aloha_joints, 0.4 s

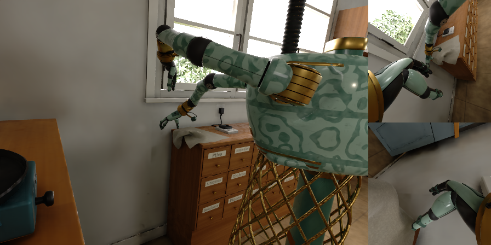R joints 91 18 -40 55 -62 42 34, 516 -435 790, 25 -44 -86, 87 50 0, 81, tips 13 -9 104, 18 87 105, 3 88 106. L joints 106 -7 101 42 114 77 147, 433 -104 1035, 0 1 -100, -9 100 1, 46, tips 13 -9 105, 17 -69 105, 3 -69 105. Torso joints 647. Camera 217 682 1088, 19 -96 -22, -98 -21 7
[1.843, -0.114, 1.767, 0.740, 1.984, 1.336, 2.562, 0.58, 0.013, -0.009, 0.105, 0.017, -0.069, 0.105, 0.003, -0.069, 0.105, 1.595, 0.318, -0.703, 0.957, -1.074, 0.731, 0.586, 1.00, 0.013, -0.009, 0.104, 0.018, 0.087, 0.105, 0.003, 0.088, 0.106, 0.647]

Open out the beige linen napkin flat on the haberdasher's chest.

[1.843, -0.117, 1.767, 0.736, 1.984, 1.336, 2.560, 0.57, 0.013, -0.010, 0.105, 0.017, -0.068, 0.105, 0.003, -0.069, 0.106, 1.838, 0.257, -0.771, 1.256, -1.133, 0.752, 0.681, 1.00, 0.013, -0.011, 0.104, 0.018, 0.089, 0.104, 0.003, 0.089, 0.105, 0.647]
